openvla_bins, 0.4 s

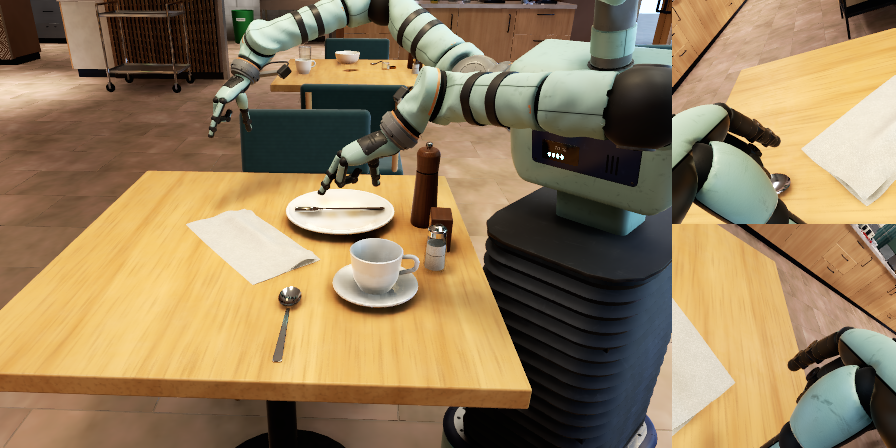R -225 -200 1142, -5 92 39, -67 26 -69, 61, tips 12 -11 103, 13 89 104, 5 37 62. L 22 -63 884, -18 67 73, 91 -18 38, 60, tips 12 10 103, 13 -89 104, 6 -37 62. Camera 492, 0 -90 -43

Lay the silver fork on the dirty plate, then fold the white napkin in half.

done
